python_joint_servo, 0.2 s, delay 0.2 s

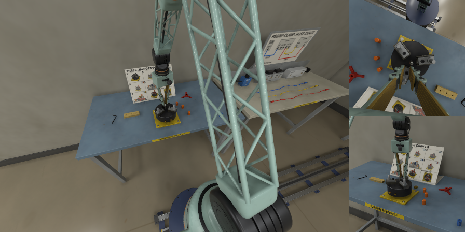R joints -7 35 110 0 34 -9, 742 85 148, 0 0 -100, -28 96 0, 19. Torso joints 167. Camera 56 190 745, 65 -17 -74, -26 -97 0
arm.servo_j([-0.119, 0.618, 1.924, 0.000, 0.596, -0.165])
arm.gripper.move(0.019)
torso.move(0.167)

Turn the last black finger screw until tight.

arm.servo_j([-0.111, 0.621, 1.918, 0.006, 0.601, -0.738])
arm.gripper.move(0.000)
